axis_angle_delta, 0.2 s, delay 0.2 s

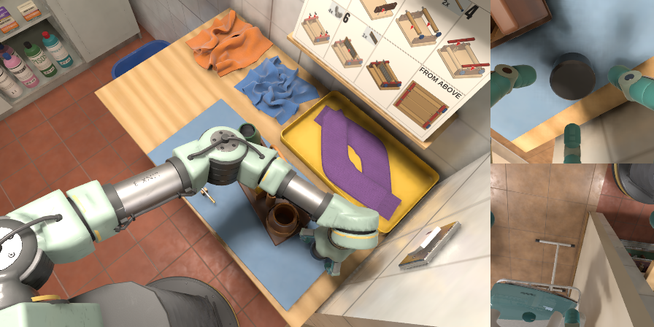R 381 -410 283, 0 0 -100, 0 100 0, 142, tips 0 -82 147, 71 41 147, -71 41 147. L 562 95 74, 0 1 -100, 97 25 0, 74, tips 0 45 147, 39 -22 147, -39 -22 147. Base. Camera 331 43 891, 14 38 -92, 93 -36 0

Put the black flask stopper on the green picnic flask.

right position: 0.0 0.0 0.0
left position: 0.2 0.1 -2.6; rotation: -0.94 -0.35 0.00 0.6; gripper: 7.4; thumb: 0.0 0.0 0.0; index: 0.0 0.0 0.0; middle: -0.1 0.0 0.0
base: 0.0 0.0 0.0
